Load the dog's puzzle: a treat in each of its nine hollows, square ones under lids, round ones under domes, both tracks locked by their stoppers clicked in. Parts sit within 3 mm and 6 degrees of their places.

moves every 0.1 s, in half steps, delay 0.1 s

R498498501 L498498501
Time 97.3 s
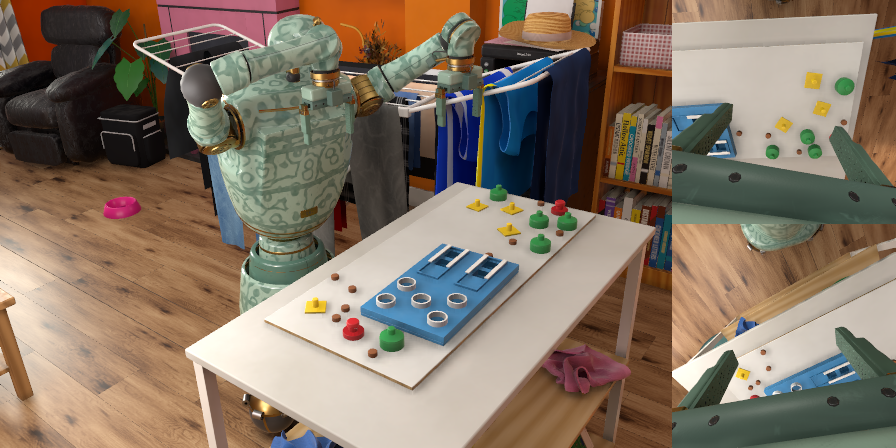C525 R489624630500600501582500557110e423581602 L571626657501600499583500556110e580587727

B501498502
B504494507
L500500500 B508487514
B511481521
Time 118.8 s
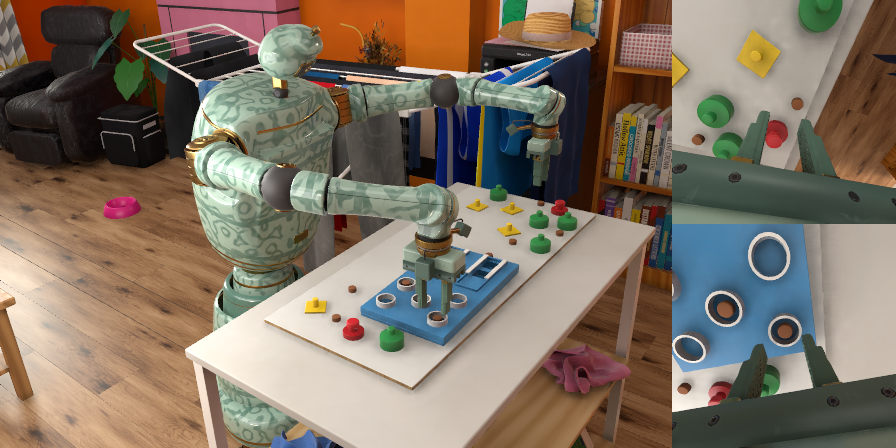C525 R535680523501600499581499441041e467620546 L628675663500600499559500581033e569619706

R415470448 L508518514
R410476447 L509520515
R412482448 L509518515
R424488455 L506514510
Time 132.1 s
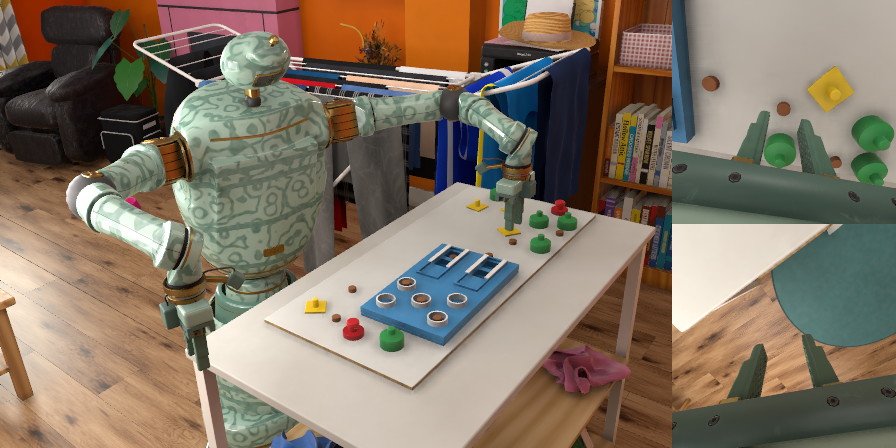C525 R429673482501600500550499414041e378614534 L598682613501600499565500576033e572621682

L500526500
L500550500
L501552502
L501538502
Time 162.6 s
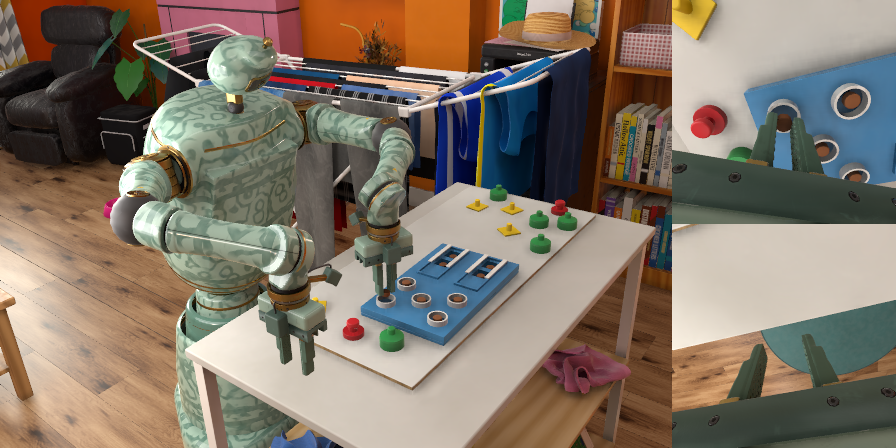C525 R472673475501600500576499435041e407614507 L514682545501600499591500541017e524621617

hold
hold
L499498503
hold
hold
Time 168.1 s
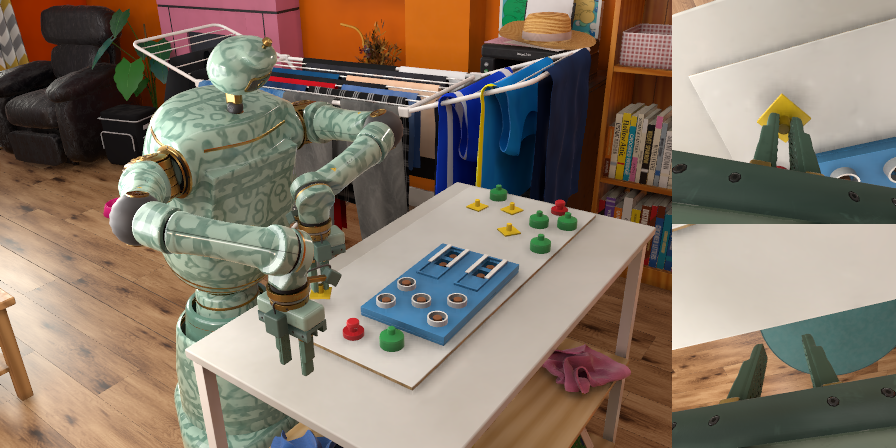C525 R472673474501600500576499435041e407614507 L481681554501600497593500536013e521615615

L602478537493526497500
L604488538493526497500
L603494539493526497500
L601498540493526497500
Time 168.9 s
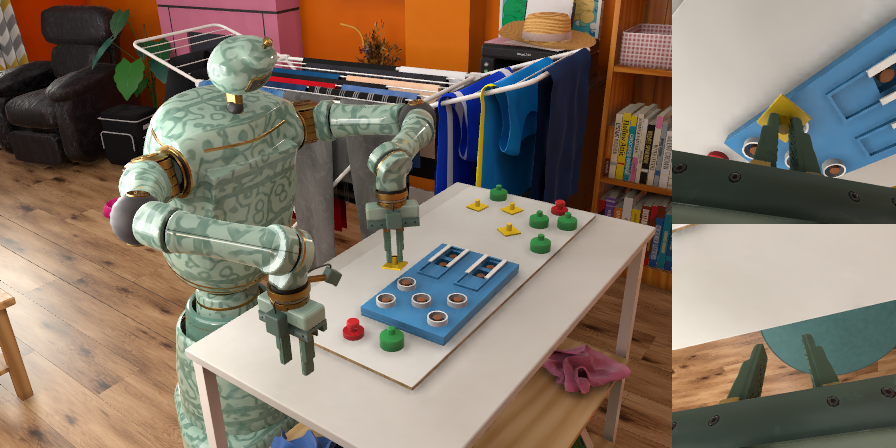C525 R472673475501600500576499435041e407614507 L523676569501599486600498499013e544620646

L584512531495522499500
L566512524495516499500
L536508513497508499500
hold
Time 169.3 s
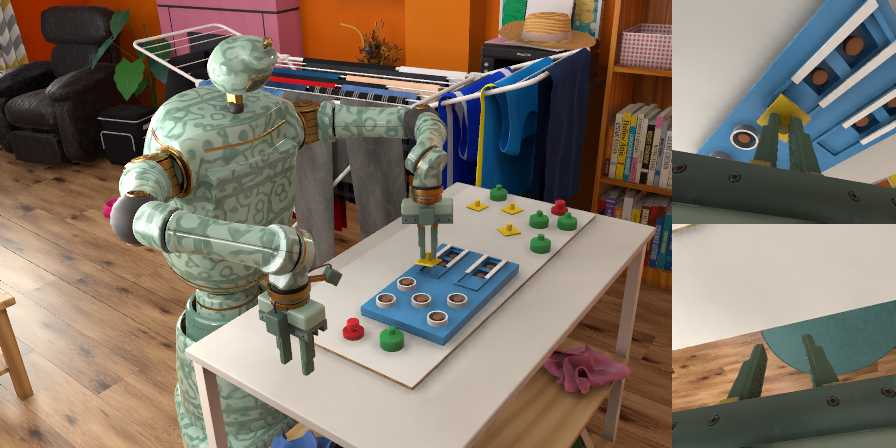C525 R472673475501600500576499435041e407614507 L541679575499598482599498484013e547626657

hold
hold
L498498501
L498500501
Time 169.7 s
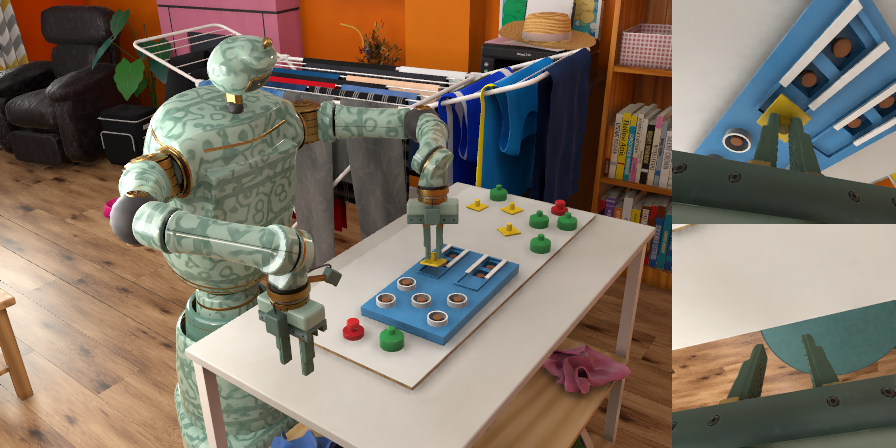C525 R472673475501600500576499435041e407614507 L543679576499598482598498483013e548627658

L498508501
L497516499502500499500
L498516501
L498510501
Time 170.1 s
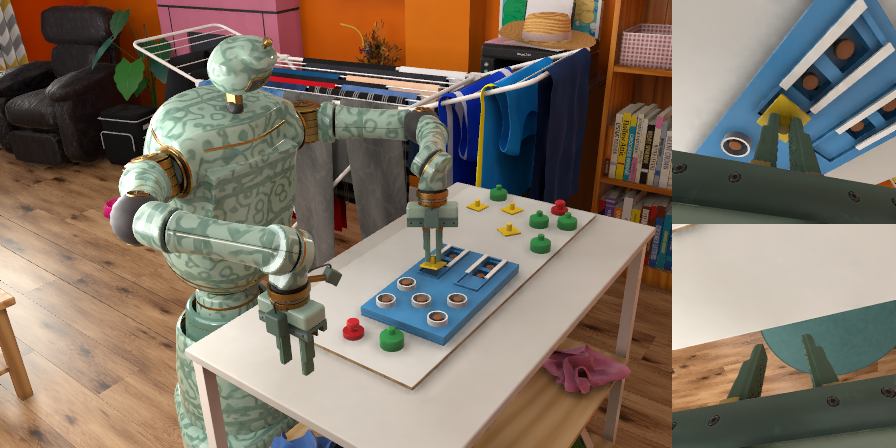C525 R472673475501600500576499435041e407614507 L543682575499598482598498482013e547628658

L498504504
L496502505501500502500
L498504504505502509500
L498506501511504514500
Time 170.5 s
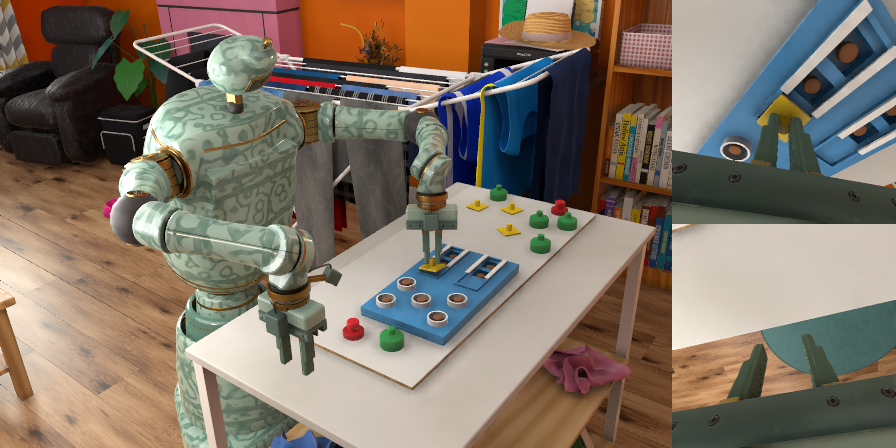C525 R472673475501600500576499435041e407614507 L543683576498599483598498482013e547629658

L501506502510502513500
L501504502506500506500
L503502505506500499500
L506502506509500492500
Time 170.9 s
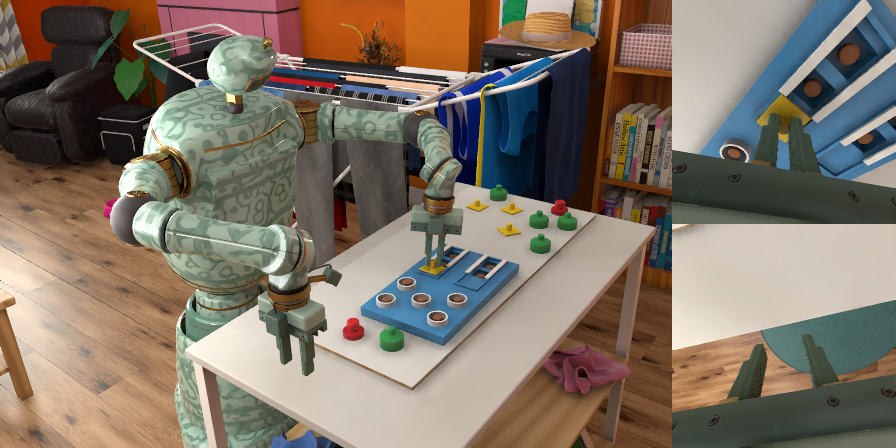C525 R472673475501600500576499435041e407614507 L543684576491599489598507481013e547629655

L505502504513500487500
L503504505518500484500
L508502514514500489500
L514500520
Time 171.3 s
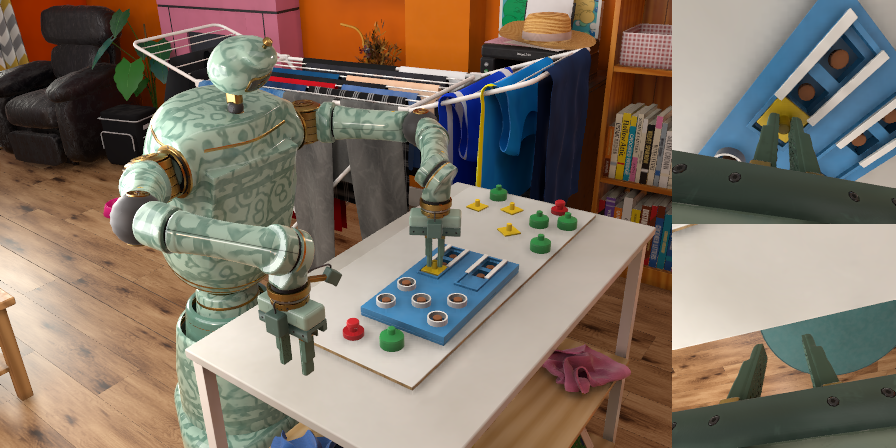C525 R472673475501600500576499435041e407614507 L544685577500600500598500482013e545627650

L513500518
hold
hold
hold
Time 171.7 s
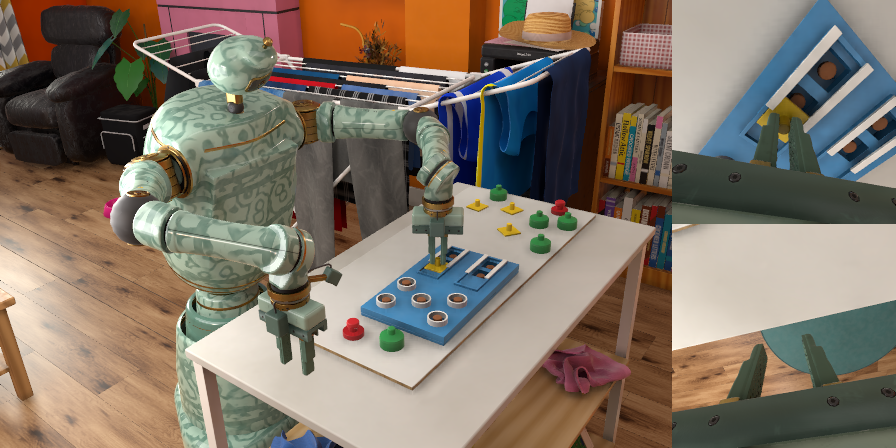C525 R472673475501600500576499435041e407614507 L546685580501600501598499481013e546626652

L515500521
L532498541
L543498556
L543496556
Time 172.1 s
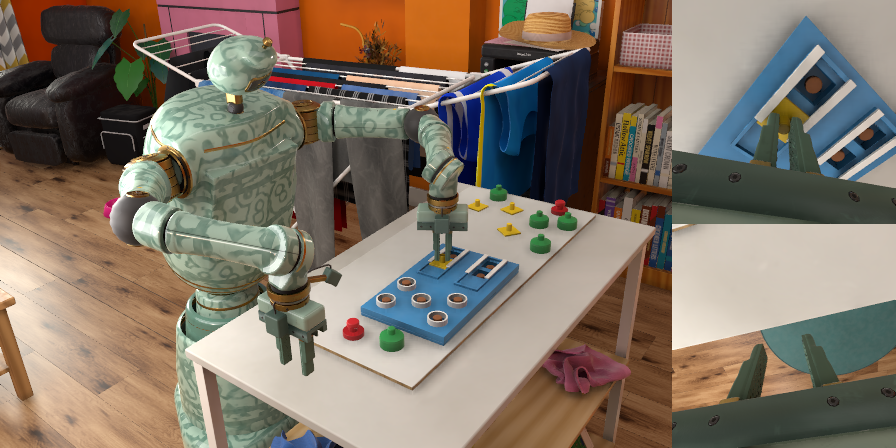C525 R472673475501600500576499435041e407614507 L550685585501600501598499481013e547626656

L534496545
L521498532500500500500
L510498517
L504498507
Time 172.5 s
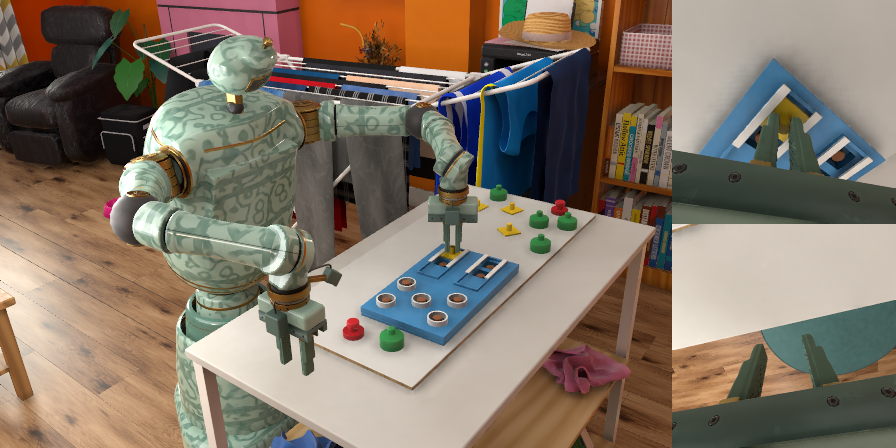C525 R472673475501600500576499435041e407614507 L557685593501600500598499481013e549627664

L501498502500500500500
hold
hold
L498498501500500500518
hold
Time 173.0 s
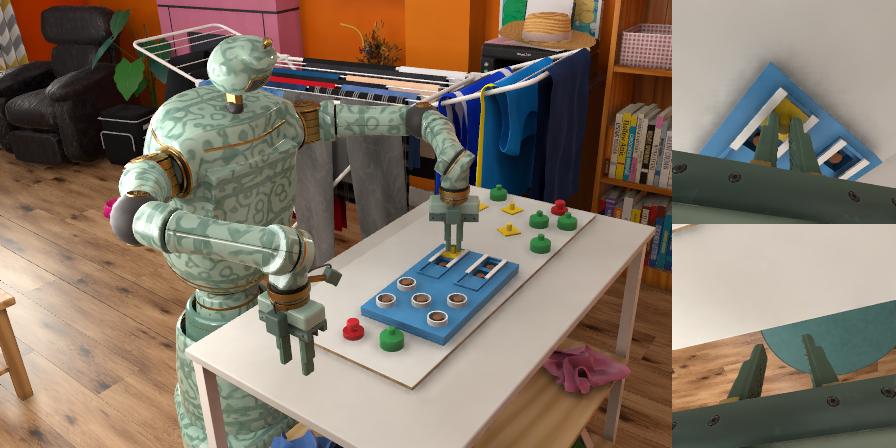C525 R472673475501600500576499435041e407614507 L557685594501600500598500481013e549627665

hold
hold
L498486501
L498464501
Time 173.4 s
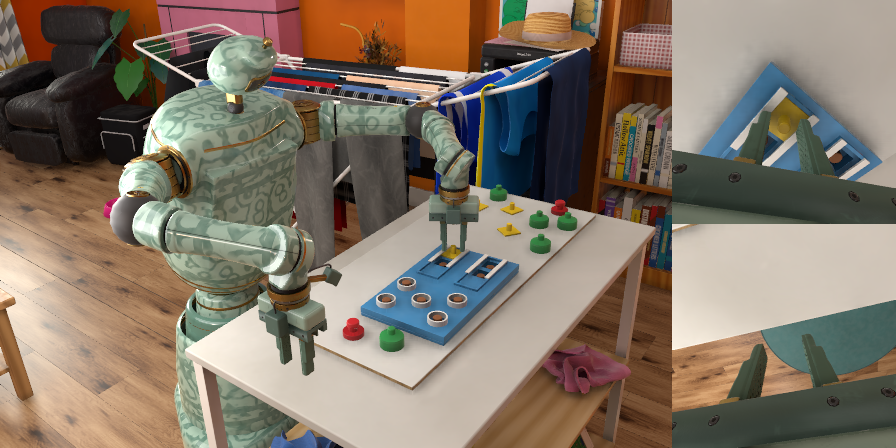C525 R472673475501600500576499435041e407614507 L557685594500600500598500481031e549627665

L506458517
L516470546
L528482574
L534488592498500501500
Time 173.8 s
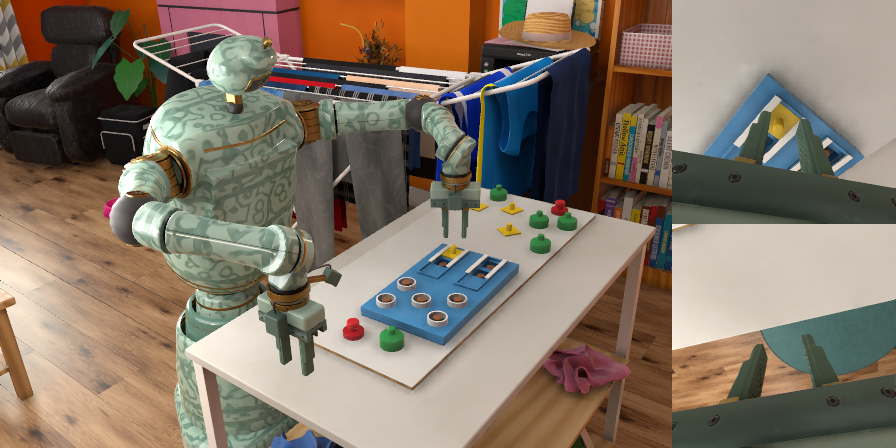C525 R472673474501600500576499435041e407614507 L559678598501600500598499481031e549623670

L535490598
L535492600
L535494600
L537498599
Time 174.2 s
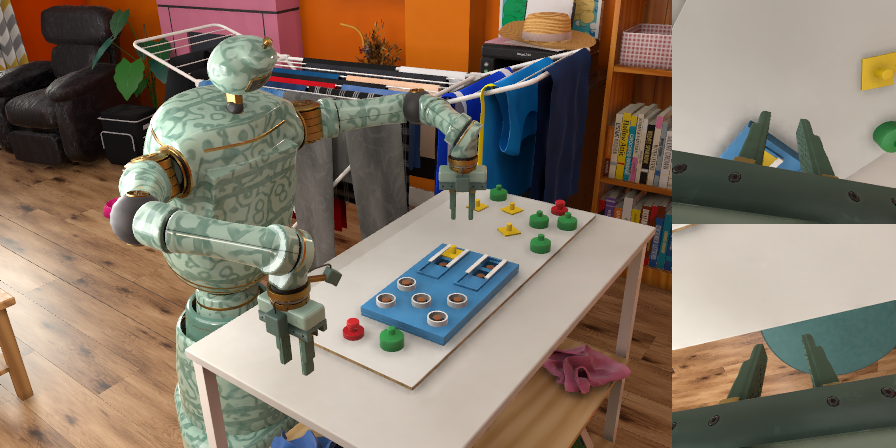C525 R472673475501600500576499435041e407614507 L567676620500600499598499481031e548624688

L537502599
L538506601
L538506601500500500500
L538508601
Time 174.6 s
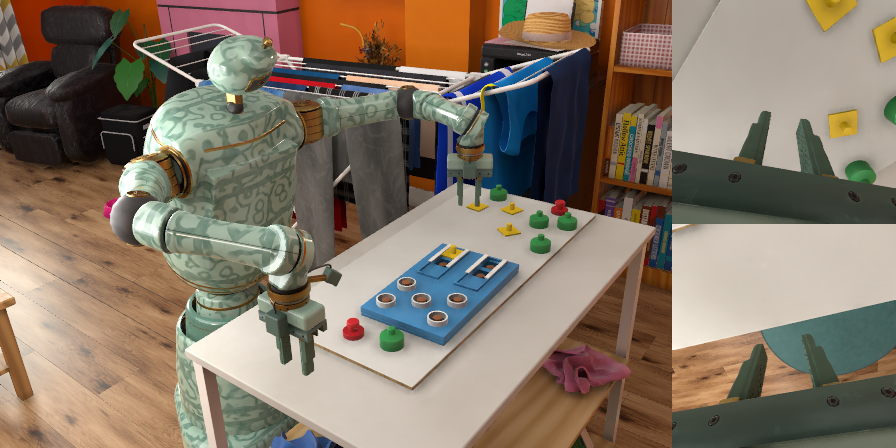C525 R472673475501600500576499435041e407614507 L576677641500600499598500481031e543625704

L538512598
L538516598
L533518590
L525514573500500500500
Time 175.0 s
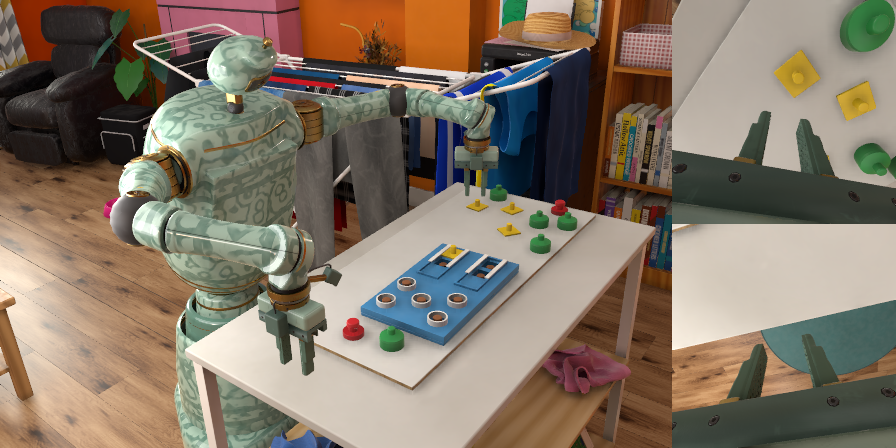C525 R472673475501600500576499435041e407614507 L584680662500600499598500481031e537626716

L517508548
L508504521
hold
hold
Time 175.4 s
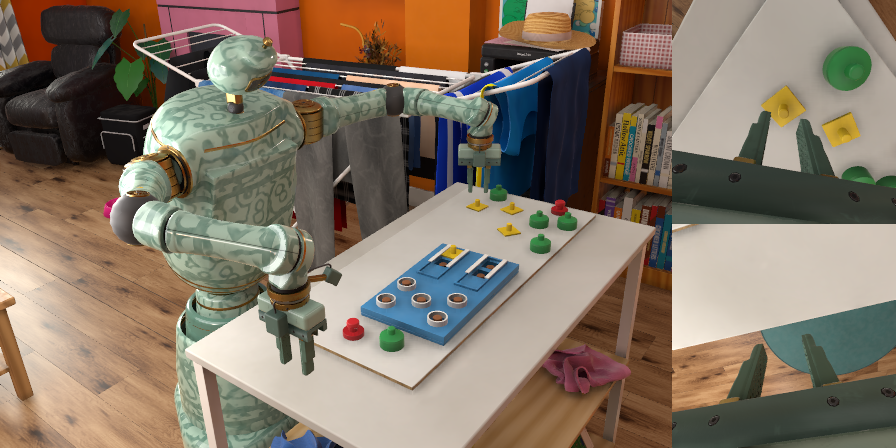C525 R472673475501600500576499435041e407614507 L587682670500600499598500481031e534627720

L498498501
hold
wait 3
L498520501
L497540499
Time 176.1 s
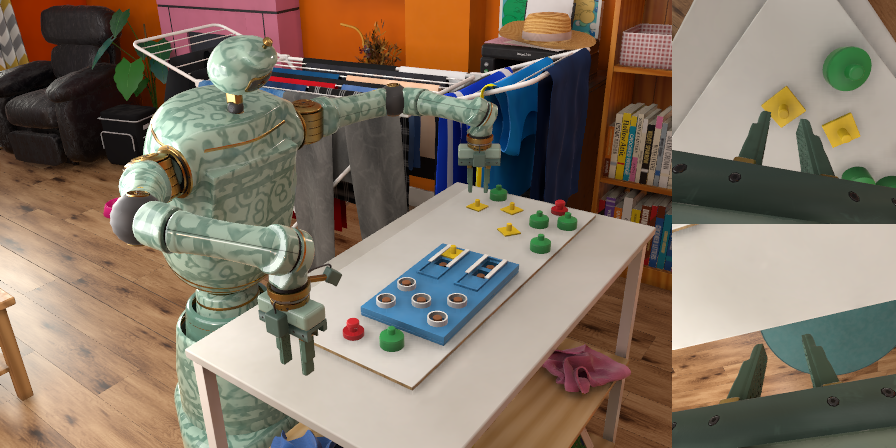C525 R472673475501600500576499435041e407614507 L587682670500600499598500481031e534627720

L500544500
L500532500
L500516500
hold
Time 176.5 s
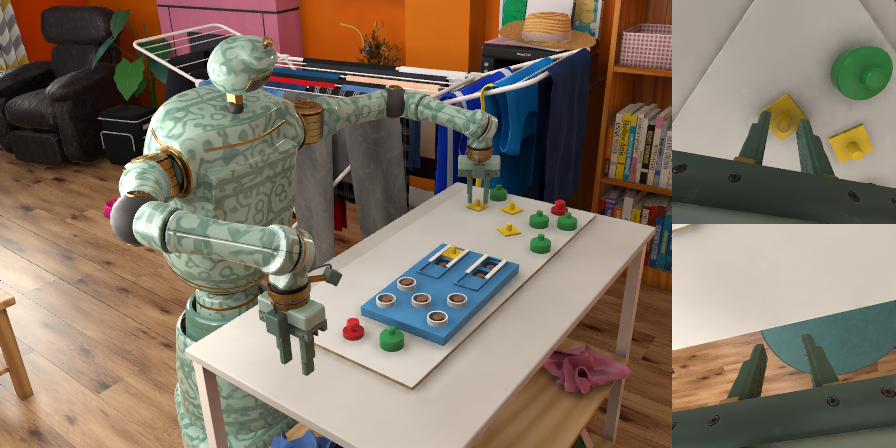C525 R472673475501600500576499435041e407614507 L587690670500600499598500481031e535628720

hold
hold
L498498501500500500469
hold
hold
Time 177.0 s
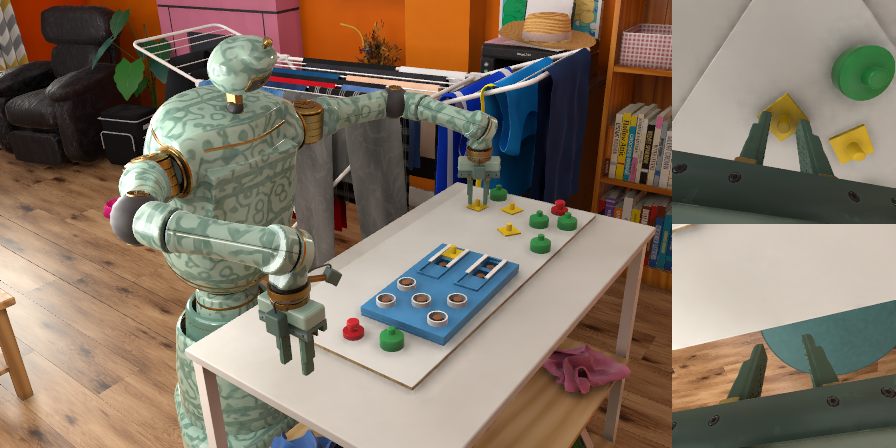C525 R472673475501600500576499435041e407614507 L587690670500600499598500481016e535628720

hold
L500490500
L500472500
L494456490497498499500
